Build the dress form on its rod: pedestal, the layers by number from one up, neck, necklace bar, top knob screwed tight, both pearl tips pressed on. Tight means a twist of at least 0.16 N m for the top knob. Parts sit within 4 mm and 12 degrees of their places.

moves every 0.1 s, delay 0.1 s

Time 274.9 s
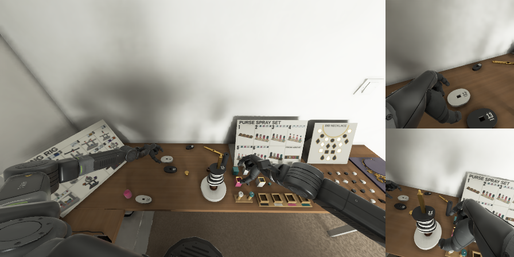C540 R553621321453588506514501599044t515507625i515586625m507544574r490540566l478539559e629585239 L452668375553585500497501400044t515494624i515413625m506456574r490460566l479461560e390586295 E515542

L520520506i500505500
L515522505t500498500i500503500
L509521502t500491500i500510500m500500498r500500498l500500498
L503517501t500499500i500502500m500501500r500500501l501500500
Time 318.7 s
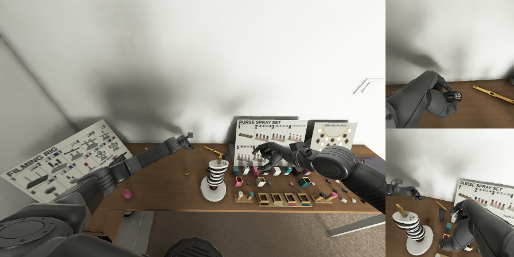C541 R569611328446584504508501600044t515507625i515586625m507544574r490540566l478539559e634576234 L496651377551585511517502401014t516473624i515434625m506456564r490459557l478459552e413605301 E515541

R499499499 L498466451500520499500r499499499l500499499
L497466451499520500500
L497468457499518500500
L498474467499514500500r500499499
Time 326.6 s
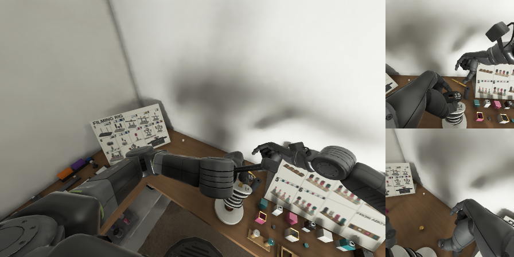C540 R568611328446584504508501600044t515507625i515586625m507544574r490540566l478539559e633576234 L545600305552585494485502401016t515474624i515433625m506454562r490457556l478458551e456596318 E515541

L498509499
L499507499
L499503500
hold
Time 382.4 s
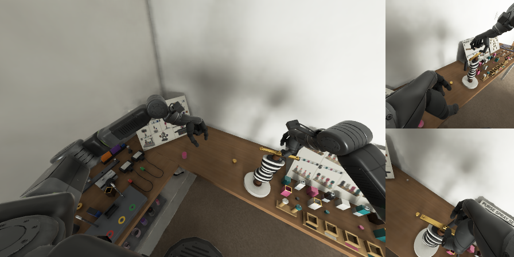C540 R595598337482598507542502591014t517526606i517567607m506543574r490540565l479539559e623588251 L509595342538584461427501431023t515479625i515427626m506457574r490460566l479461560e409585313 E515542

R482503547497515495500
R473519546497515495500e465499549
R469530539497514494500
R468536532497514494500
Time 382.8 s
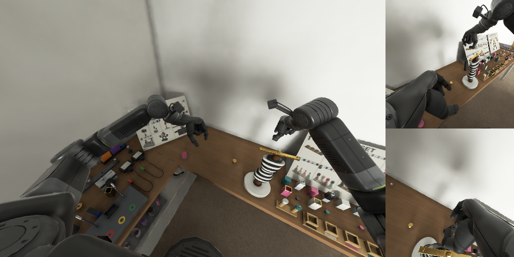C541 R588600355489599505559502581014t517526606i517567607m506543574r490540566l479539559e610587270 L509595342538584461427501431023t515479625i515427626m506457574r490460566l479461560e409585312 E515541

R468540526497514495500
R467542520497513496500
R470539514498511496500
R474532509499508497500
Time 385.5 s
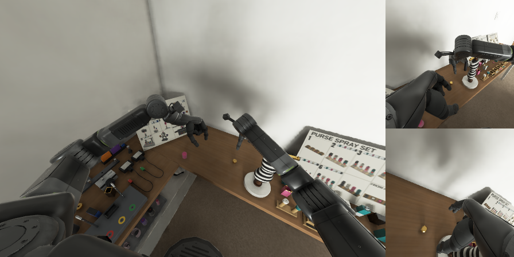C541 R570632367499600500577501564080t515502625i523596626m506597625r490540566l479539559e588595281 L509595342538584461427502431023t515479625i515427626m506457574r490460566l479461560e409585312 E515542

R498549499t500510500i500489500m500488500
R500549499t500512500i500489500m500488500
R501549498t500513500i500489500m500488500
R502547498i500489500m500488500
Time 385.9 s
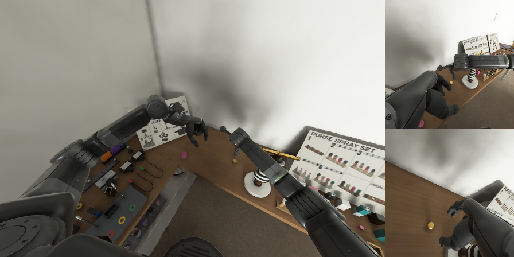C541 R570652367499600499577502564051t515516625i523581626m506581625r490540566l479539559e584602278 L509595342538584461427502431023t515479625i515427626m506457574r490460566l479461560e409585312 E515542

R502538499t500501500i500499500m500499500
R503526500t501508498i500496499m500496499r500500498l500500498
R502513500t500501500i500497500m500497500r500500501l500499500
Rt500505499i500495499m500495499r500501500l500500499
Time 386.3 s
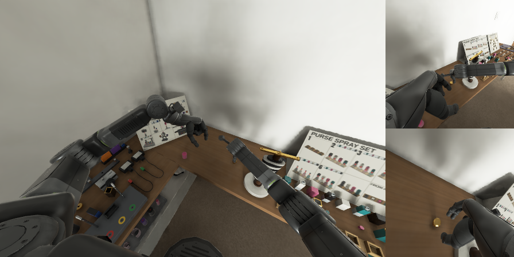C541 R570664367499600500577501564037t515522624i523574625m506574625r490540565l479539559e581605277 L509595342538584461427502431023t515479625i515427626m506457574r490460566l479461560e409585312 E515542

R501499499t500498500i500499500m500499500r500500501l500500501
Rt500498500i500499500
Rm500500501
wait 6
R501499499
hold
hold
R501506504
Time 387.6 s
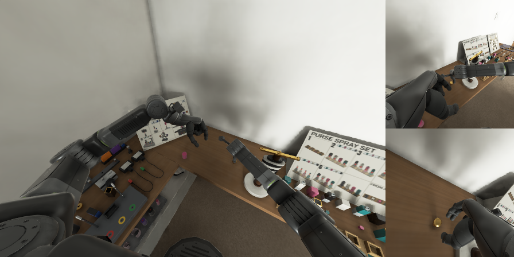C541 R571664367499600500577501564038t515520624i523573625m506573625r490540566l479539559e581605277 L509595342538584461427502431023t515479625i515427626m506457574r490460566l479461560e409585312 E515542

R501513509
R500519510
R500521508
R500519504501500500500
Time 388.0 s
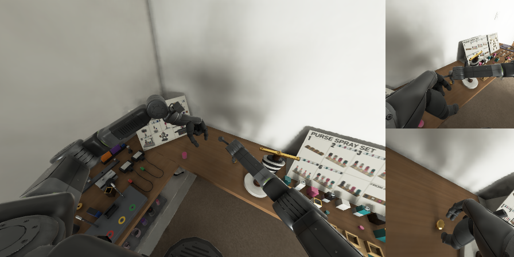C541 R571670371498600499577502564038t515520624i523573625m506573625r490540566l479539559e574603281 L509595342538584461427502431023t515479625i515427626m506457574r490460566l479461560e409585312 E515542

R501515501
R501508499
hold
hold
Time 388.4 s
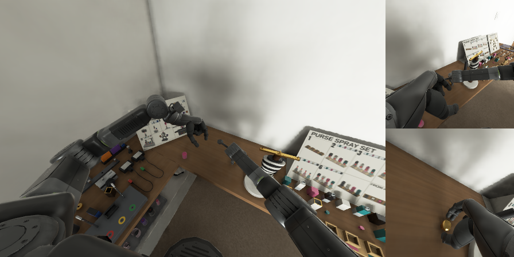C541 R571676372498600500577501564038t515520624i523573625m506573625r490540566l479539559e571603281 L509595342538584461427502431023t515479625i515427626m506457574r490460566l479461560e409585312 E515542

hold
Rt500504500i500496500m500495500
hold
Rt500504500i500496500m500495500
Rt500503500i500496500m500495500
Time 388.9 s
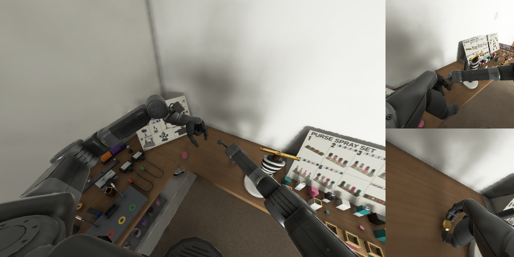C541 R571676372499600500577501564030t515524624i523569625m506568625r490540566l479539559e571603281 L509595342538584461427502431023t515479625i515427626m506457574r490460566l479461560e409585312 E515542

Rt500503500i500496500m500495500
Rt500503500i500496500m500494500
Rt500503500i500496500m500494500
Rt500499500i500498500m500499499
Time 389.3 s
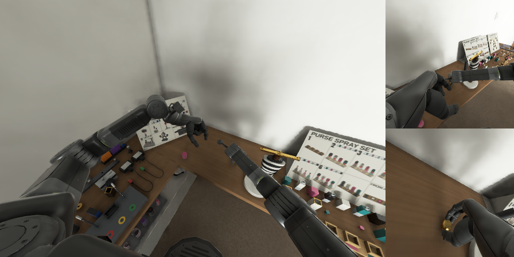C541 R571676372499600500577501564023t515526624i523564625m506562626r490540566l479539559e571603281 L509595342538584461427502431023t515479625i515427626m506457574r490460566l479461560e409585312 E515542

Rt500507498i500498499m500497498r500500499l500500499
Rt501515496i499495498m500494497r500500497l500500497
Rt502521494i499492497m499491496l501500497
Rt501519495r500500497
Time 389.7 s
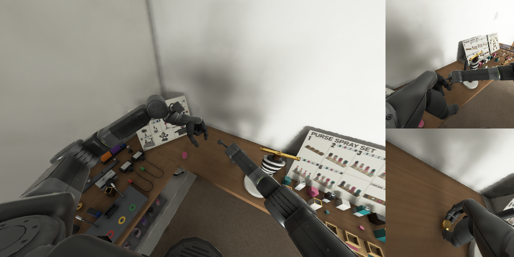C541 R571676372499600500577501564020t516528624i523564625m506562625r490540563l479539557e571603281 L509595342538584461427502431023t515479625i515427626m506457574r490460566l479461560e409585312 E515542

Ri499491497m499491496r500500497l501501498
Rl501501498
R499492501500499500500i498490497m500492497r500500497l500500498
R496480504500497500500l500500498e509494503
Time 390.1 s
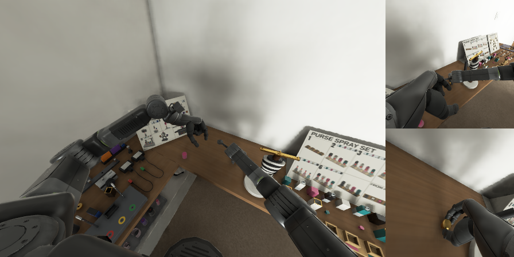C541 R571675372499600500576501565019t515529624i524564625m505561624r490540560l479540555e571603281 L509595342538584461427502431023t515479625i515427626m506457574r490460566l479461560e409585312 E515542

R491467510500492500500r500501497l500500498e511490506
R484458517500486500500
R480453523500482501500r500501498l500501498
R480451524500480501500
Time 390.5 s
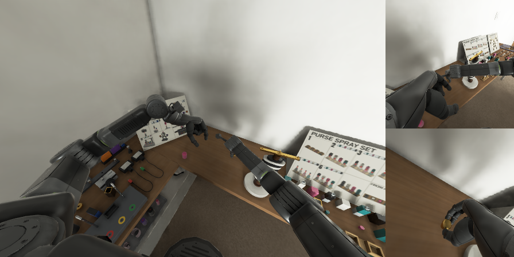C541 R565660378498600500565501576019t515529624i523564625m505561625r490541558l479540552e575598285 L509595342538584461427502431023t515479625i515427626m506457574r490460566l479461560e409585312 E515542

R483452522500480500500
R486454519500480500500r499501499l500501499
R488455516500480500500
R490456513501480501500
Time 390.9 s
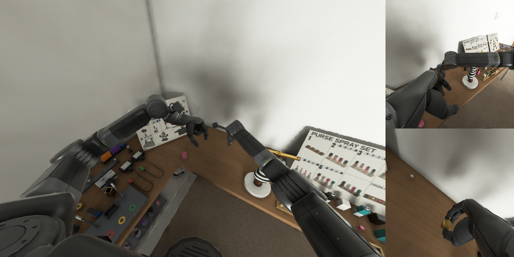C541 R558640387499600499538502592019t515529624i523564625m505561625r490542556l478542551e576590289 L509595341538584461427502431023t515479625i515427626m506457574r490460566l479461560e409585312 E515542

R492456511501480501500r500502499
R495457509500480500500e508477508
R497457506500480500500
R499457502500480500500
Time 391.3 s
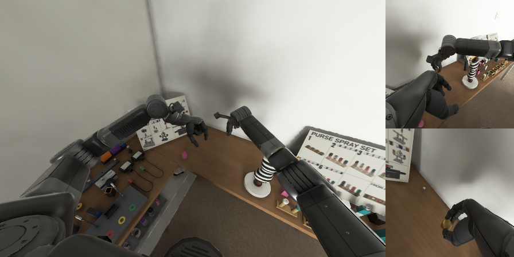C541 R556623391499600499512501599019t515529624i523564625m505561625r490543556l478542551e579582292 L509595341538584461427502431023t515479625i515427626m506457574r490460566l479461560e409585312 E515542

R502459498500480501500
R504459496500479501500
R507462492500480500500
R509462489500480500500
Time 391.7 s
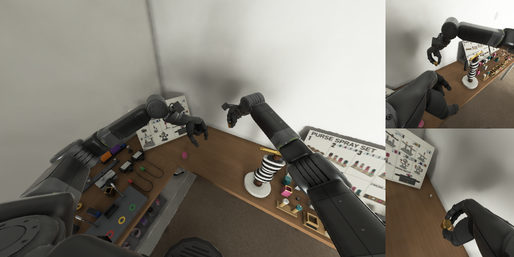C541 R557610390499600499487501599019t515529624i523564625m505561625r490543556l478542551e584576292 L509595341538584461427502431023t515479625i515427626m506457574r490460566l479461560e409585312 E515542

R512465486500480500500
R514467483500480501500
R516471480500480500500t500517495i499489497m501494498
R516475478500480500500
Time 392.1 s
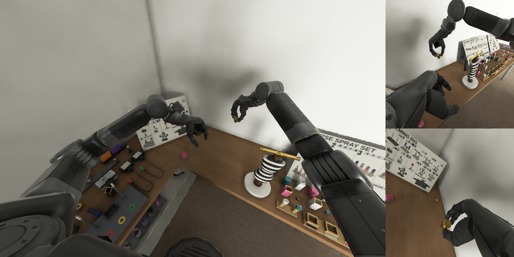C541 R562597384500600499460501592019t515529624i524564625m506561625r490543556l478542551e591572290 L509595341538584461427502431023t515479625i515427626m506457574r490460566l479461560e409585312 E515542

R517479477500480500500
R517482476499480501500
R517484475499480501500
R517487473499480500500
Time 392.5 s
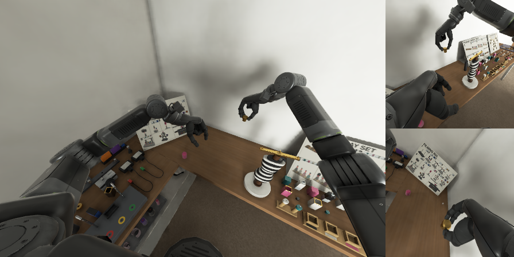C541 R568590375500600498437501577019t514529624i524564625m507561625r490543556l478542551e598570287 L509595341538584461427502431023t515479625i515427626m506457574r490460566l479461560e409585312 E515542

R517490473500480500500
R517492473500480500500t502517495m499493497
R517495474499480500500e511497492
R517497474499480500500e512495492
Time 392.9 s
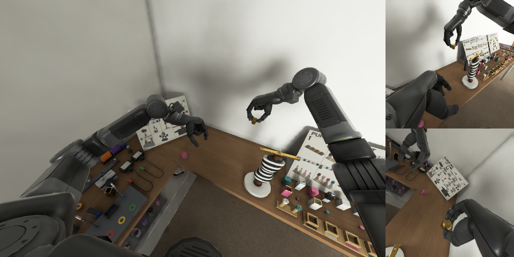C541 R576587363501600499416501554019t514529624i524564625m506561625r490543556l478542551e604570284 L509595341538584461427502431023t515479625i515427626m506457574r490460566l479461560e409585312 E515542

R516499474499480500500
R515501474500480500500
R514503475500480500500
R514505475500480500500t503518495
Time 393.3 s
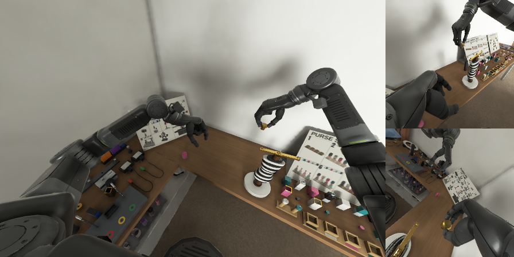C541 R581587355501600499405501532019t514529624i524564625m506561625r490543556l478542551e608570280 L509595342538584461427501431023t515479625i515427626m506457574r490460566l479461560e409585312 E515542

R513508475499480500500
R512510475499480500500
R510511476499481500500e508501492
R509512479500482500500e510497492
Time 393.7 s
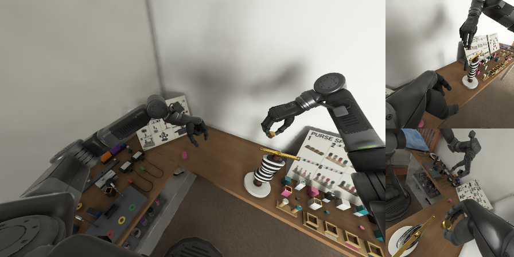C541 R586591345501600499400501505019t515529624i524564625m506561625r490543556l478542551e611571277 L509595342538584461427501431023t515479625i515427626m506457574r490460566l479461560e409585312 E515542

R506511483500484500500e508495494
R504509488499489500500e505496495
R502505492499494500500e503497498
hold
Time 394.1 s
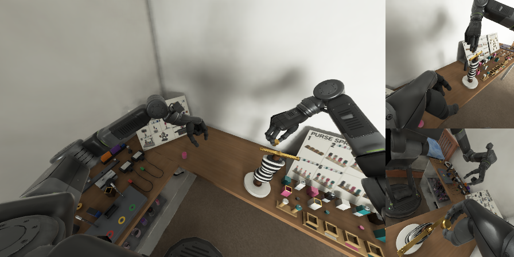C541 R588596340501600499401501489019t515529624i524564625m506561625r490543556l478542551e614570275 L509595342538584461427502431023t515479625i515427626m506457574r490460566l479461560e408585312 E515541

R499499498500499500500
hold
Rt503517494i497488496
R500499499
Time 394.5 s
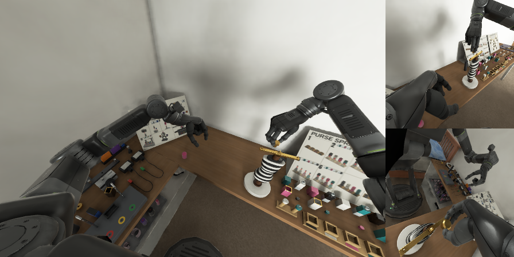C541 R588596340501600499401501488019t515529624i524564625m506561625r490543556l478542551e614570275 L509595342538584461427501431023t515479625i515427626m506457574r490460566l479461560e409585312 E515542

hold
hold
hold
hold
hold
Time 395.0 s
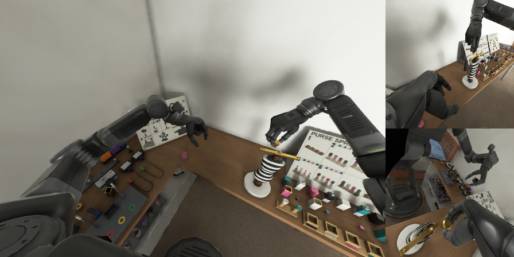C541 R588596340501600499401501488019t516529624i523564625m506561625r490543556l478542551e614570275 L509595342538584461427501431023t515479625i515427626m506457574r490460566l479461560e409585312 E515542

R499499499
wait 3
R499493500500504500500
R500488503500508500500
R502483505500513500500
R504483506500516500500t501517495m501494498
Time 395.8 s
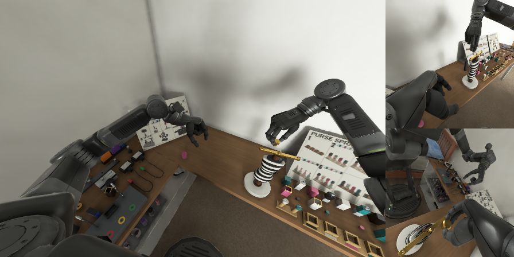C541 R588592342501600498400501497019t516529624i523564625m506561625r490543556l478542551e614569275 L509595342538584461427501431023t515479625i515427626m506457574r490460566l479461560e409585312 E515542

R506485506501518500500
R508489505501518500500
R509495502500518500500
R509500500500518500500
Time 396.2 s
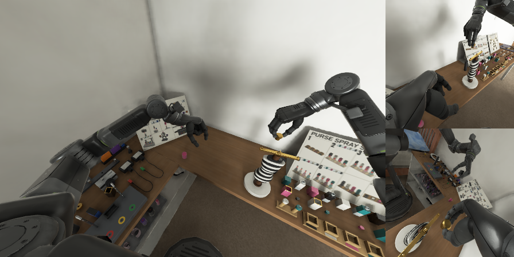C541 R591588344501600498402501522019t516529624i523564625m507561625r490543556l478542551e617568272 L509595342538584461427501431023t515479625i515427626m506457574r490460566l479461560e409585312 E515542

R509505498500518500500
R507508497501518500500
R503511496501517500500
R499513495500516500500
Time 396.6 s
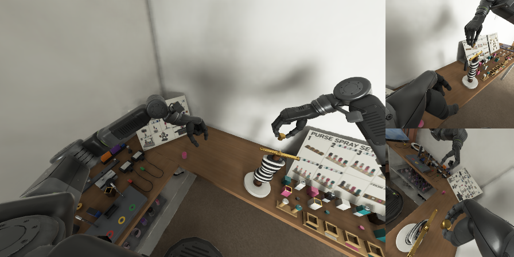C541 R593591344501600499411501545019t516529624i523564625m507561625r490543556l478542551e621572265 L509595342538584461427501431023t515479625i515427626m506457574r490460566l479461560e408585312 E515542

R497512496500513500500
R496509496500509500500
R497504498
hold
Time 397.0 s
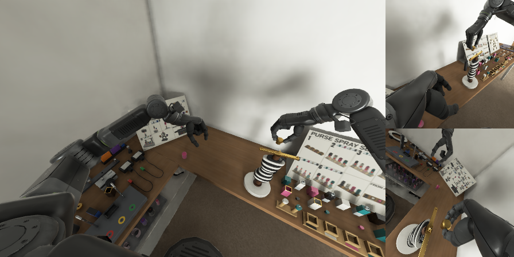C541 R593595342500600498418501557019t516529624i523564625m507561625r490543556l478542551e623575261 L509595342538584461427501431023t515479625i515427626m506457574r490460566l479461560e408585312 E515542

R499499499
hold
hold
R499498499500501500500
hold
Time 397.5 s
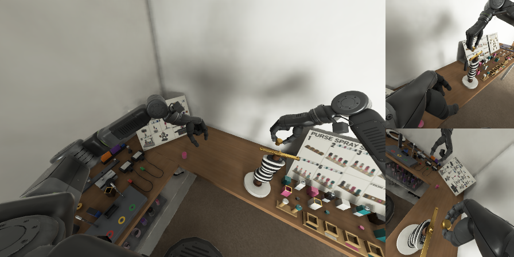C541 R592595343500600498418501558019t516529624i523564625m507561625r490543556l478542551e623575261 L509595342538584461427501431023t515479625i515427626m506457574r490460566l479461560e408585312 E515542

hold
R500499499
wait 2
R500499493t500518495m500495498e504498494
R501499487
R502500483
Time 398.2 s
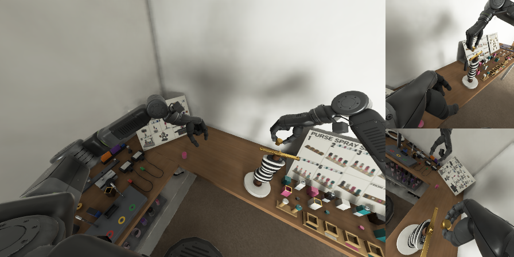C541 R593596340500600498418501558019t515529624i523564625m507561625r490543556l478542551e625575258 L509595342538584461427501431023t515479625i515427626m506457574r490460566l479461560e409585312 E515541

R502501483
R501502485
R500502489
R499504494
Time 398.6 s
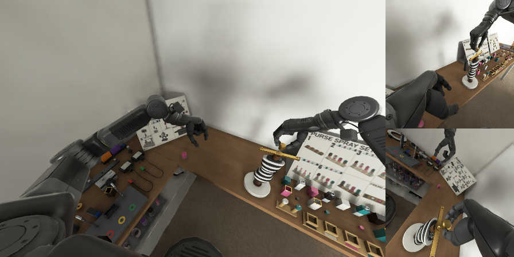C541 R593597335500600498418501558019t515529624i523564625m507561625r490543556l478542551e627576253 L509595342538584461427501431023t515479625i515427626m506457574r490460566l479461560e408585312 E515542

R499504498
R499505499
R499505499
R499506498
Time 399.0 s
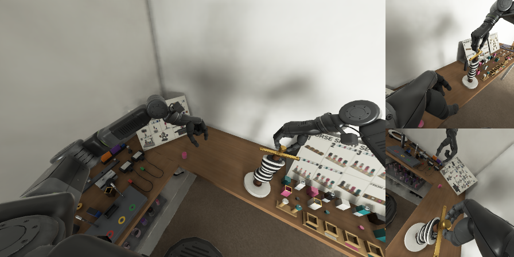C541 R593598335500600498418501558019t514529624i523564625m507561625r490543556l478542551e627576252 L509595342538584461427501431023t515479625i515427626m506457574r490460566l479461560e409585312 E515542

R499507499
R500507499
hold
R500507499
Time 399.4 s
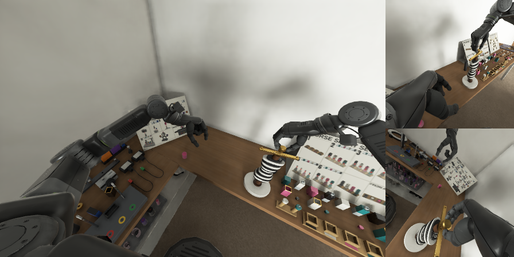C540 R593599335500600499418501558019t514529624i523564625m507560624r490543556l478542551e627577253 L509595342538584461427502431023t515479625i515427626m506457574r490460566l479461560e409585313 E515542

Rt503518494
hold
hold
hold
